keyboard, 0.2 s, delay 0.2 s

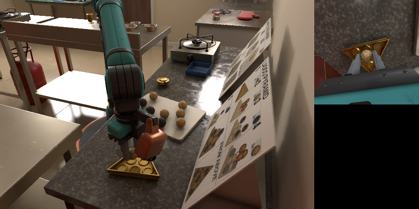R -82 480 514, 0 100 0, 64 0 77, 34. Camera 528, -1 53 85, 100 2 0

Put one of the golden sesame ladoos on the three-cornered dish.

> x3
